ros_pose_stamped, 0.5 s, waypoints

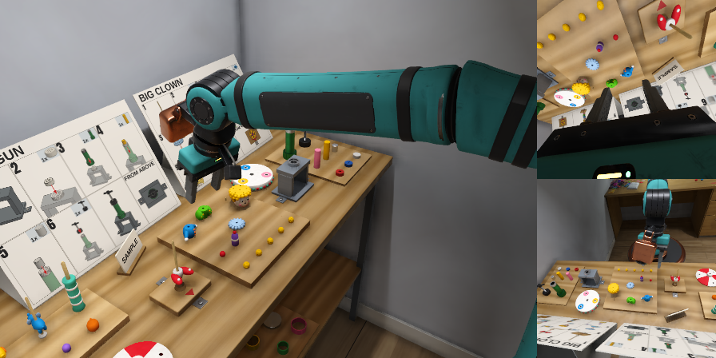R 682 174 166, 31 3 -95, -10 100 0, 54. Camera 50 528 645, 65 -54 -54, -64 -77 -1
pose: {position: {x: 0.6819, y: 0.1743, z: 0.1656}, orientation: {x: -0.049, y: 0.986, z: 0.008, w: 0.160}}
gripper: {position: 0.0536}

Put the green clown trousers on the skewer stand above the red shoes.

pose: {position: {x: 0.7838, y: 0.1129, z: 0.0517}, orientation: {x: -0.060, y: 0.984, z: 0.010, w: 0.170}}
